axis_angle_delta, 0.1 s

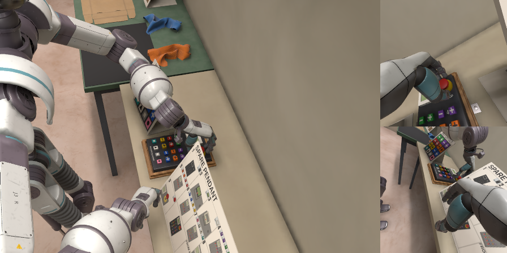R 310 -294 877, 4 5 -100, 58 81 6, 70, tips 21 13 153, 30 103 155, 6 104 155. L 569 -46 854, 0 -1 -100, -99 -10 1, 41, tips 21 -27 153, 34 -89 155, 9 -89 155. Base. Camera 275 -1004 2094, 17 65 -74, 97 -24 1

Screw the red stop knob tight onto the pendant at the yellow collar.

right position: 0.0 0.0 0.0; thumb: 0.0 0.0 0.0; index: 0.0 0.0 0.0; middle: 0.0 0.0 0.0
left position: 0.0 0.1 0.0; rotation: 0.92 -0.24 -0.32 0.5; gripper: 4.1; thumb: 0.0 0.0 0.0; index: 0.0 0.2 0.0; middle: 0.0 0.1 0.0
base: 0.0 0.0 0.0
